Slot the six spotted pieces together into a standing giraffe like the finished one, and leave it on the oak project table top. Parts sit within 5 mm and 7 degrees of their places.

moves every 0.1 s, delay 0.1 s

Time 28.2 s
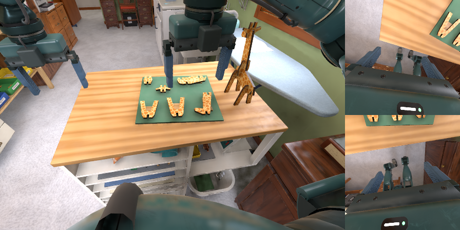C546 R510552323501600501597499526110e579527318 L422565331498600499597502526110e385527269

hold
B502500505
B508500517
B516499534
B524499549
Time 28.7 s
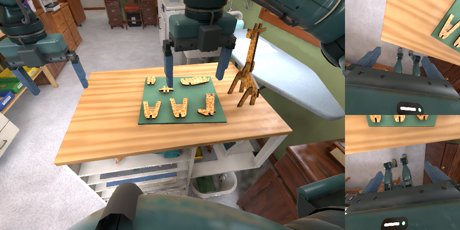C546 R509554329501600501596499527110e578529323 L420567336498600500596502526110e384529275

B529499560
B531500566
B531500566
B529499562
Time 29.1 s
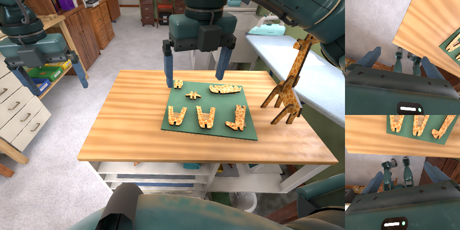C545 R506549332501600501595499530110e575523329 L417562336498600499596502530110e383523272

B525499552
B519500540
B511500523
hold
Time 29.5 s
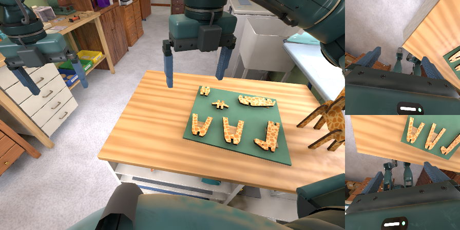C546 R513551328501600500596499526110e582525321 L424564335498600499597502526110e388525273

hold
hold
hold
hold
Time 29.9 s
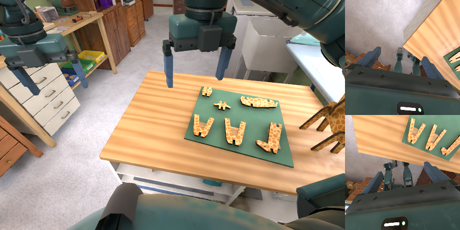C546 R514551327501600501597499526110e583525322 L426563335498600499597502526110e388525273

hold
hold
R502507505501503501475e507499497
R505517510501507502500e515498493
R507530515502510503500e520500491
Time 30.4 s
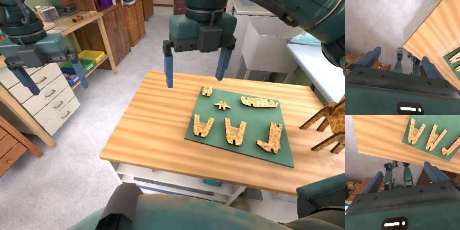C546 R515553329500600501597499523102e586525321 L426563335498600499597502526110e389525273

R508540519503512503500e520508492
R509545520503513503500
R510546520502512502500
R511545517502511501500
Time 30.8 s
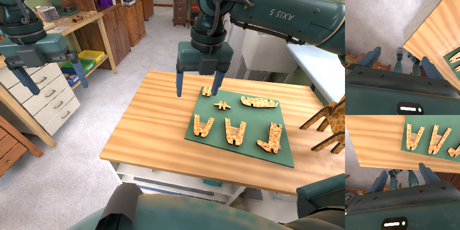C546 R518568336497600505600503507085e592529319 L426563335498600499597502526110e389525273

R512546515503512500500
R513545513503512499500
R515545511503512498500
R515547510503512498500
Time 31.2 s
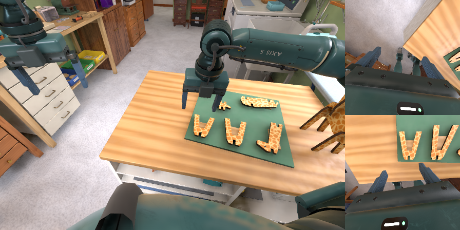C546 R523588342498600508599503490085e596537317 L426563335498600499597502526110e389525273

R513546509503512497500
R510539507503510497500
R506529504502506498500
R504519502501503499500
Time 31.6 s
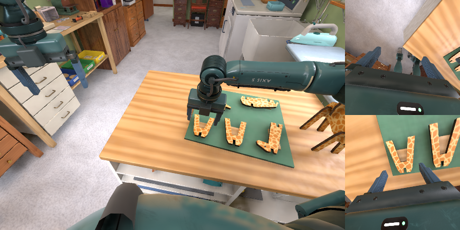C546 R529607346504599512596500473085e597545316 L426563335498600499597502526110e389525273

R502510500
R501504500
hold
hold
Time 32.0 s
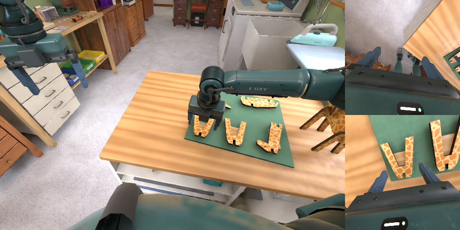C546 R530613347505599513595499470085e597547315 L426563335498600499597502526110e389525273

hold
R500503499
R500506499500501500500
R499510499
R499512499500501500500
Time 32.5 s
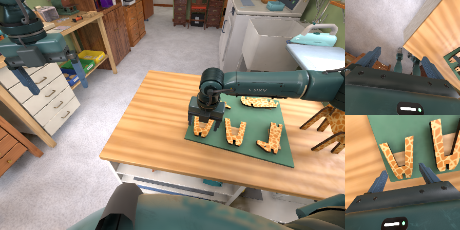C546 R530614346505599513595499470085e597548315 L426563335498600499597502526110e389525273

R499512498
R500510498
R500507499
R499504500
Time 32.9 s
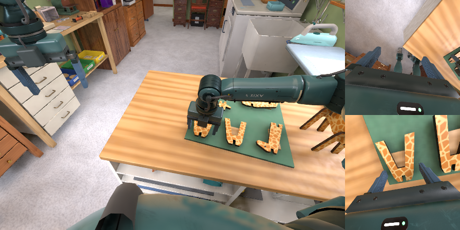C546 R530619346506599513595499469085e597550316 L426563335498600499597502526110e389525273

R499502500
R500501500
hold
hold
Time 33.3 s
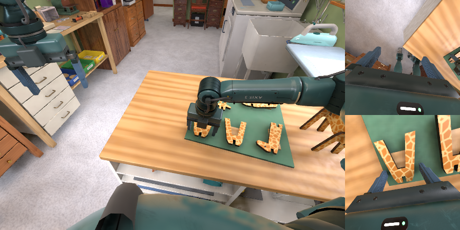C546 R530620346505599513595499469085e597550316 L426563335498600499597502526110e389525273

R500500500500500500460
R500500500500500500460
R500500500500500500460
R500500500500500500460
R500500500500500499460
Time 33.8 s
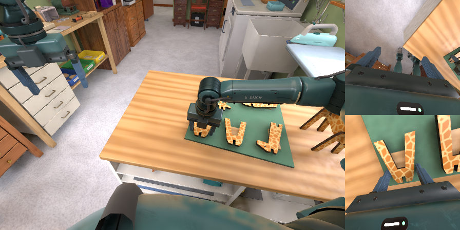C546 R530620346505599513595499469062e597550316 L426563335498600499597502526110e389525273

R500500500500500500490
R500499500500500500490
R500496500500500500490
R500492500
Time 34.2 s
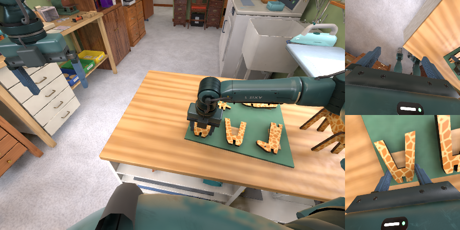C546 R530620346506599513595499469061e597550316 L426563335498600499597502526110e389525273

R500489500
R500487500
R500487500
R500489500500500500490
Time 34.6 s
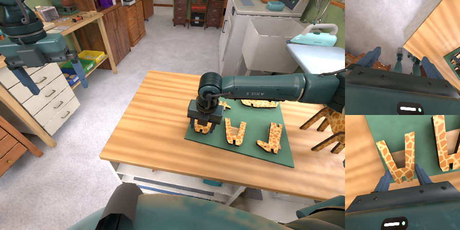C546 R530615346506599513595499469063e597548316 L426563335498600499597502526110e389525273

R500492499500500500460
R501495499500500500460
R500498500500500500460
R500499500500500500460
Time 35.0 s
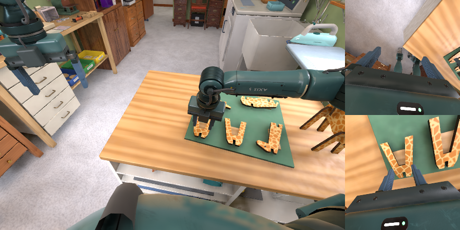C546 R530612345506599513595499469042e598547315 L426563335498600499597502526110e389525273

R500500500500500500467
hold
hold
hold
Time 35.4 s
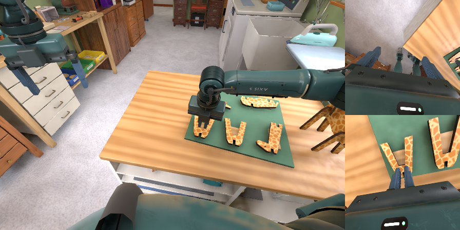C546 R530612345506599513595499469001e598547315 L426563335498600499597502526110e389525273

hold
R500501499500500500540
R500501499500500500540
R500501499500500500540
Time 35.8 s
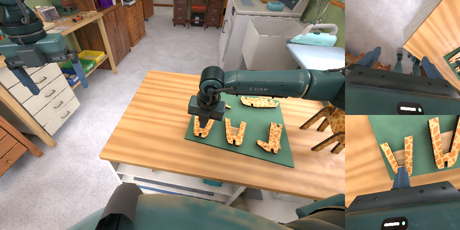C546 R530612345506599513595499469006e598547315 L426563335498600499597502526110e389525273

R500500500500500500540
R500500500500500500540
R500500500500500500540
R499500500500500500540
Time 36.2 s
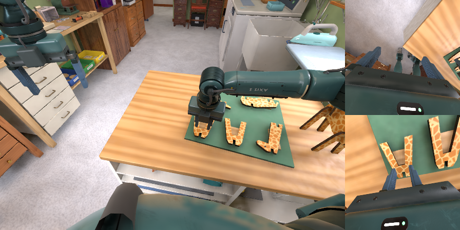C546 R530612345506599513595499469038e598547315 L426563335498600499597502526110e389525273

R500500500500500500538
R500500500
hold
hold
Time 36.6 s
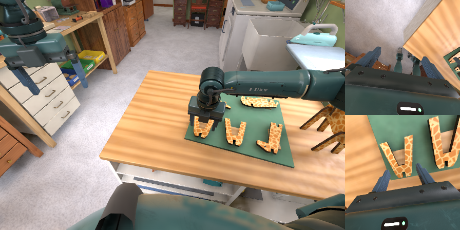C546 R530612345506599513595499469074e598547315 L426563335498600499597502526110e389525273

R500503500
R499507501
R499512501
R500514500
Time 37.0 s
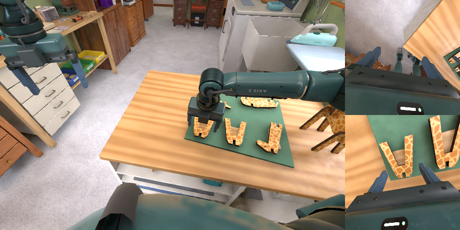C546 R529614345506599513595499469085e597549316 L426563335498600499597502526110e389525273

R501513500
R500511500
R500508500
R499505500
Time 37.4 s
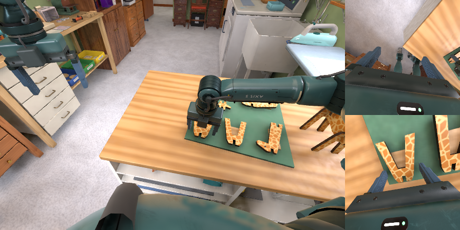C546 R529619345506599513595499469085e597550316 L426563335498600499597502526110e389525273

hold
R500501500
hold
hold
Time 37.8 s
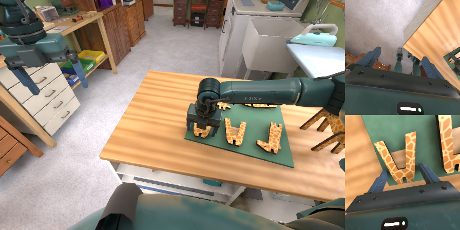C546 R529621345506599513595499469085e596551316 L426563335498600499597502526110e389525273

R500500500500500500460
R500500500500500500460
R500500500500500500460
R500500500500500500460
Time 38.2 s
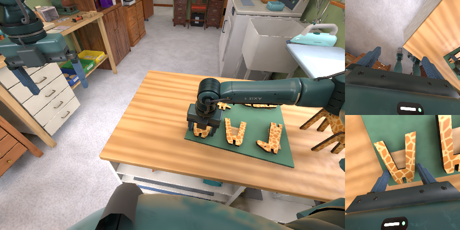C546 R529621345506599513595499469070e596551316 L426563335498600499597502526110e389525273

R500500500500500500460
R500500500500500500490
R500499500500500500490
R500497500500500500490
R500494500
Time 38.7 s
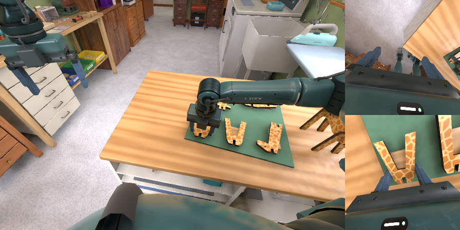C546 R529621345506599513595499469061e596551316 L426563335498600499597502526110e389525273

R501490500
R501487499
R501487500
R500488501
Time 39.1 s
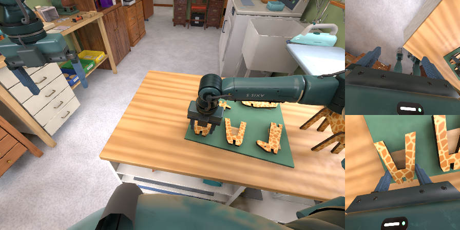C546 R530617345505599513595499469061e597549315 L426563335498600499597502526110e389525273

R500491500
R500494500
R500497500
hold
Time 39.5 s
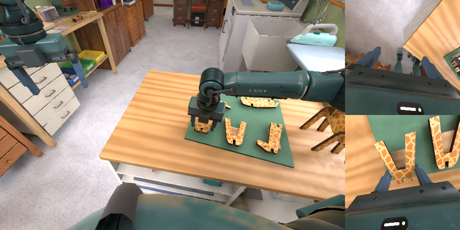C546 R530613345506599513595499469061e598548315 L426563335498600499597502526110e389525273

hold
hold
R497495503497500502500
R493489506494501505500
R485486507490502507500
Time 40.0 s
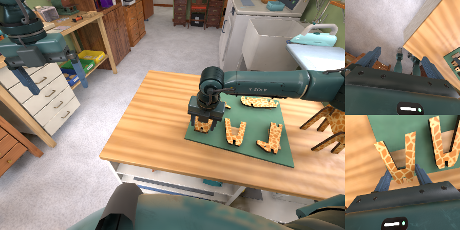C546 R529612346505599511595499469061e597548315 L426563335498600499597502526110e389525273

R476486505487503509500
R469484501485503511500
R465484497485504511500
R464485494486504511500
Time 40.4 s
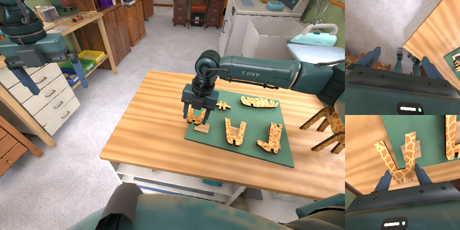C546 R520605348492599493593505465061e592547319 L426563335498600499597502526110e389525273

R465487493486504511500e482502508
R468490493485504511500
R471493494485504510500
R474496495485504510500
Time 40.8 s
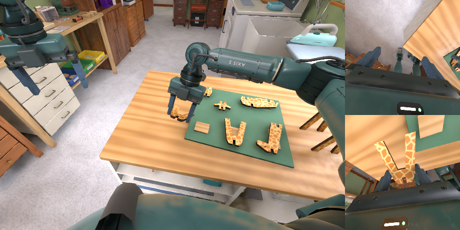C546 R505600345475593472590511457061e584549322 L426563335498600499597502526110e389525273

R476496496485505510500
R478498496486505510500
R479499495486505509500
R481500495485506509500
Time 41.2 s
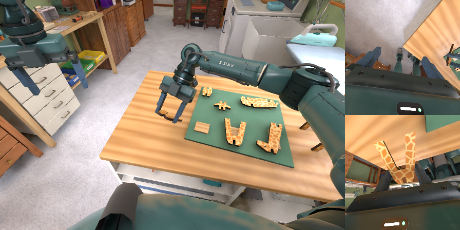C546 R493598342458578453584514447061e576556324 L426563335498600499597502526110e389525273

R483501496485506510500
R484502497486506510500
R485502498486506509500
R486502499485507509500
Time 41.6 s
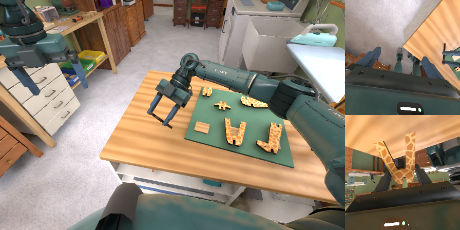C546 R486598341445561443578512438061e573562323 L426563335498600499597502526110e389525273

R487503498485507510500
R489503499486507510500
R490504499486507509500
R491505499486507509500
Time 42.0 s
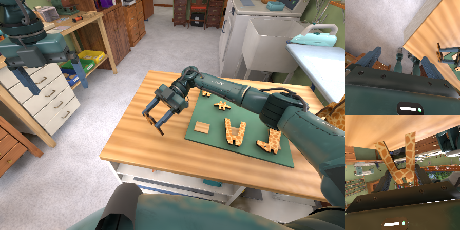C546 R480600340430536438568507427061e569572320 L426563335498600499597502526110e389525273

R493506500487508509500
R495508499490507507500
R497509499493505505500
R498507499496502502500
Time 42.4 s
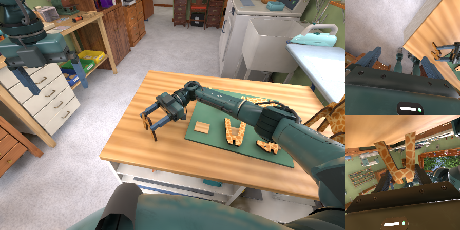C546 R477602340422518441561502421061e569578317 L426563335498600499597502526110e389525273

R499505500
R500504499
R501504499
hold
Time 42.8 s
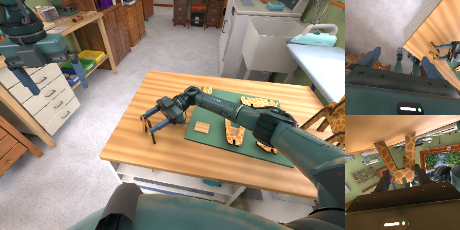C546 R477605339420515441559500419061e568580316 L426563335498600499597502526110e389525273

R500501500
hold
R500501500500500500500
R500501500500500500523
hold
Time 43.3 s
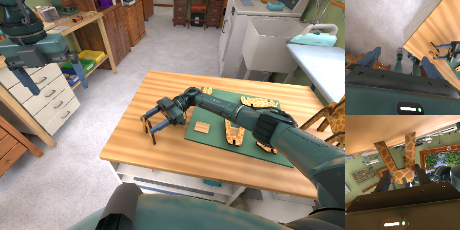C546 R477605340420515441559499419061e568580316 L426563335498600499597502526110e389525273

hold
hold
hold
hold
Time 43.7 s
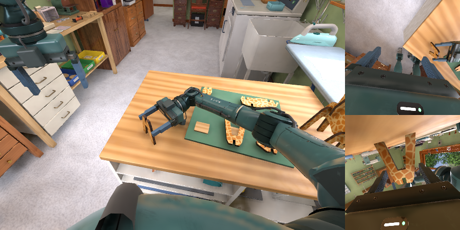C546 R477606340420515441559500419084e568580316 L426563335498600499597502526110e389525273

hold
hold
hold
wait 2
R503499502
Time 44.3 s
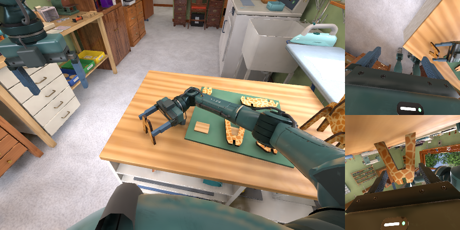C546 R477605340420515441559500419084e568580316 L426563335498600499597502526110e389525273

R507499505
R511498507
R513498508
R516497508501500500500
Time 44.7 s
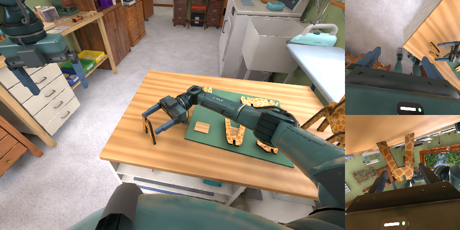C546 R481605342420515441559500419084e569579316 L426563335498600499597502526110e389525273

R518497508503501498500
R519498506509501495500
R520499504514501493500
R521499502517501492500
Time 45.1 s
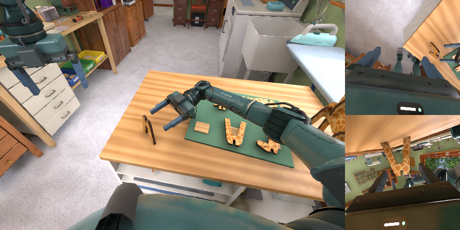C546 R488604345421524444558505419084e574577316 L426563335498600499597502526110e389525273

R521499501517501491500e532481497
R523499500517501491500
R525499499517500490500
R527499498516499490500
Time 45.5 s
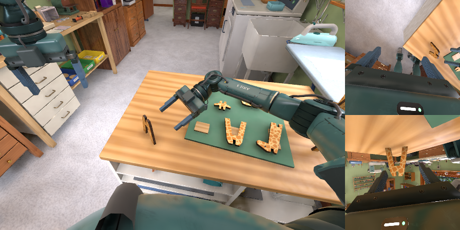C546 R498603345425548455559518421084e588569315 L426563335498600499597502526110e389525273

R528500498516499490500
R529500499516498490500
R529499499516498489500
R530500497516498488500
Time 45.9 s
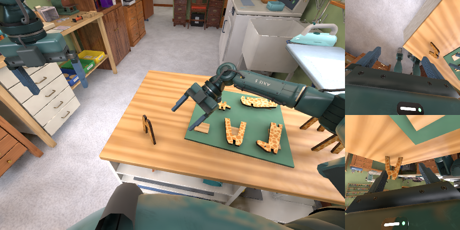C546 R510603344434568468564527428084e599562311 L426563335498600499597502526110e389525273

R531501495515497488500
R532501494515496489500
R532502494514496488500
R530503495514497487500
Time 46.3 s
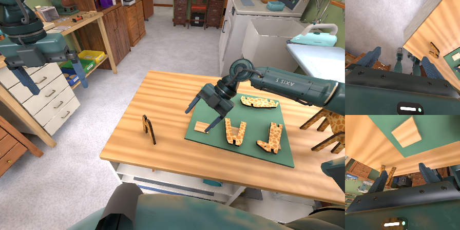C546 R524604342449584484572532438084e609555305 L426563335498600499597502526110e389525273

R529502496514496487500
R529502496513496487500
R529503495513496487500
R528503495513496486500
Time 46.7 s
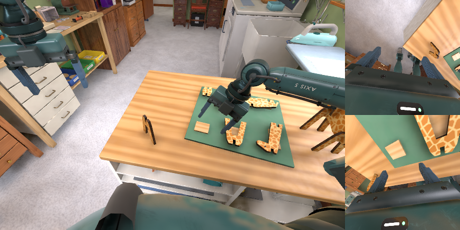C546 R537605341467594500581529448084e616550298 L426563335498600499597502526110e389525273

R528502496512495486500
R527503497512495485500
R525504497511496485500
R522505497511496484500
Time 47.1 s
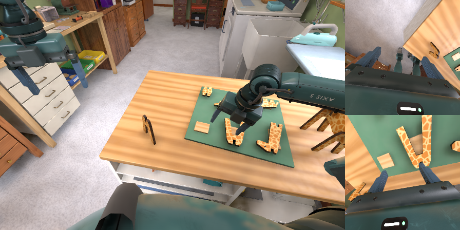C546 R549606339487598517589519459084e620547292 L426563335498600499597502526110e389525273

R520505497510495484500
R518508498509495485500
R516510498509496486500
R511510499506498491500
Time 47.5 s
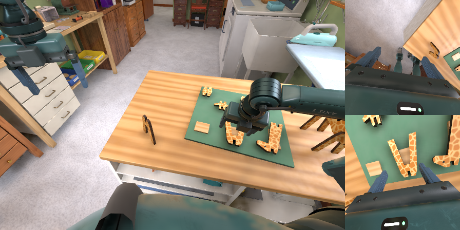C546 R558609338509594533595502468084e622548290 L426563335498600499597502526110e389525273

R506508499503499495500
R503505499
hold
R500500500
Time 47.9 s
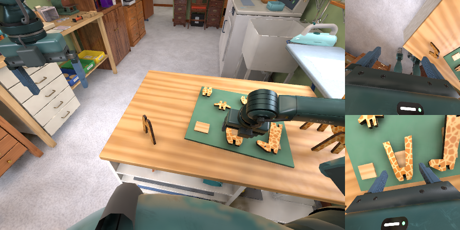C546 R560611338513592536595499469084e622548290 L426563335498600499597502526110e389525273

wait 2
R500503500
R500508500
R500512500
R500513500
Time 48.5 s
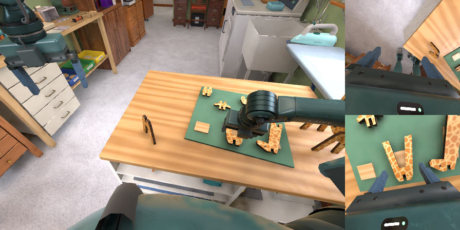C546 R560613338513592536595499469084e621549290 L426563335498600499597502526110e389525273

R500512500
R499511499e498500503
R499508499
R499505500
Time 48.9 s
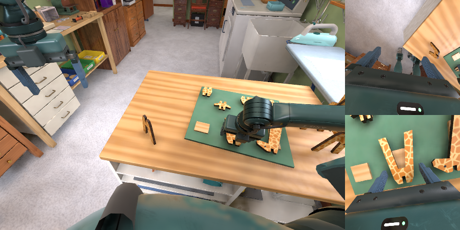C546 R560619337513592536595499469084e621550291 L426563335498600499597502526110e389525273

hold
hold
hold
R500500500500500500460
